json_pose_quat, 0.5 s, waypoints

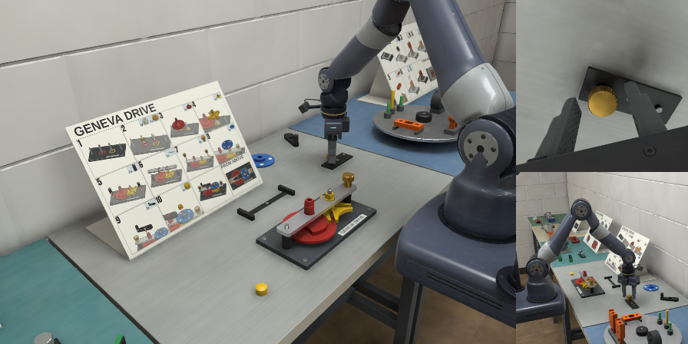R 505 -120 885, 0 0 -100, 58 -81 0, 47. Base. Camera -114 807 1406, 63 -63 -46, -72 -69 -4
{"arm": {"position": [0.505, -0.120, 0.885], "rotation": [0.002, 0.952, 0.305, -0.002], "gripper": 0.047}, "base": [0.000, 0.000, 0.000]}

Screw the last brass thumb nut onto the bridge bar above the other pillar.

{"arm": {"gripper": 0.000}}
